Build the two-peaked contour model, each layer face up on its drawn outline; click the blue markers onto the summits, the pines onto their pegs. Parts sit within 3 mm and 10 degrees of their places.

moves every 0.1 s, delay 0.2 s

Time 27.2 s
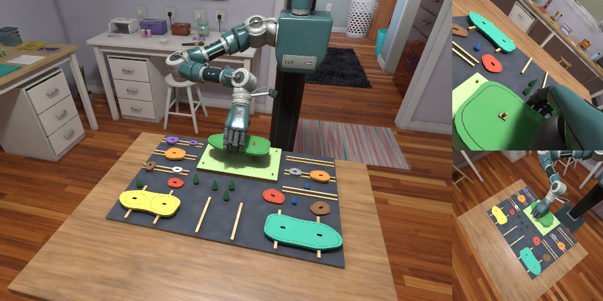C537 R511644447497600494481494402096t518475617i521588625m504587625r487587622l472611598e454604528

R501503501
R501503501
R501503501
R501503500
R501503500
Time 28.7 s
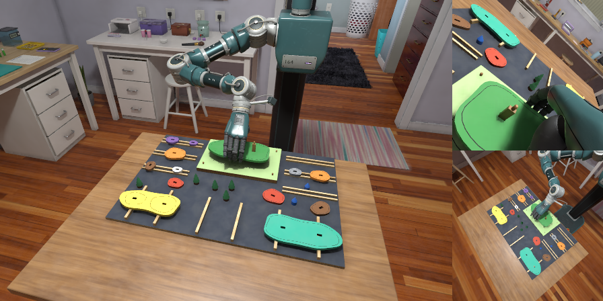C537 R511652447497600494481494402096t518475617i521588625m503587625r487587622l472611598e454607529

R501505501
R501505500
R501505500
R501504500
R501505501
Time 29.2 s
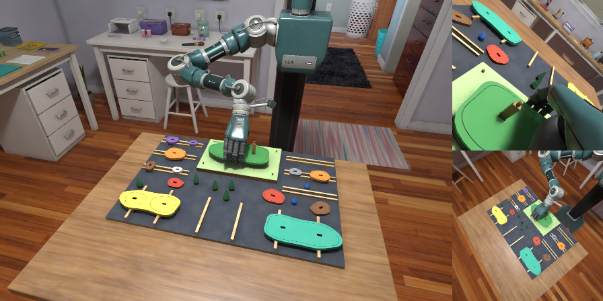C537 R511655447497600494481494402096t518475617i521588625m503587625r487587622l472611598e455608530

R501505501
R501505501
hold
R501499501
hold
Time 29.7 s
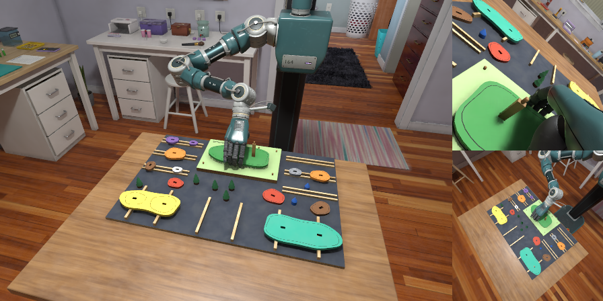C537 R512657447497600494481493402096t518475617i521588625m503586625r487586622l472611598e455609530

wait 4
Rt497505502i500496500m500494499r500494500
Rt499502501i500499500m500498500r500498500l500501500
Rt500499500i500501500m500501500r500501500
Rt499499499i500501500m500501500r500501500l500501499
Rt502498498i500502500m500502500r500502500l500502498
Rt500498498i500503500m500503500r500503500l500503498
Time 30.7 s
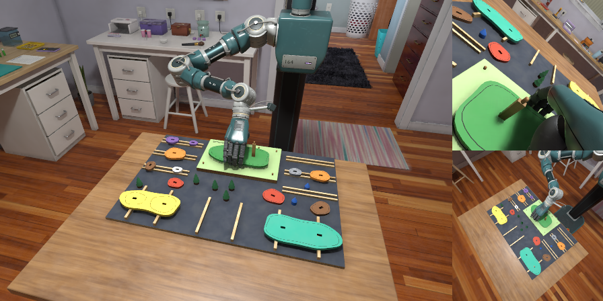C537 R512657447497600494481493402096t519473616i521589625m503588625r487588622l472611598e455609530

Rt497495496i500507500m500507500r500508500l500504496
Rt497492491i500517498m500517500r500515499l500506494
Rt497493492i500526491m500524495r500527492l500506494
Ri500522490m501524491r500521492l499505495
hold
